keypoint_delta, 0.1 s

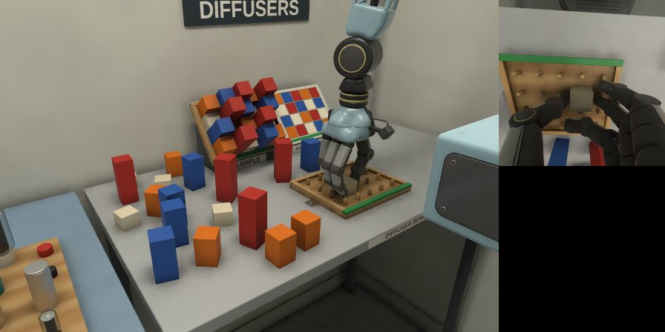R 217 375 777, -1 100 1, -83 -1 -55, 43, tips 0 -34 177, 30 36 178, 0 32 181, -30 -17 149. Base. Camera 1286, -1 40 92, 100 2 0

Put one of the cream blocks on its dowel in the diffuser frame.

R501501501529500518472500481t500477502i500500500m500512502r500500499 B500500500
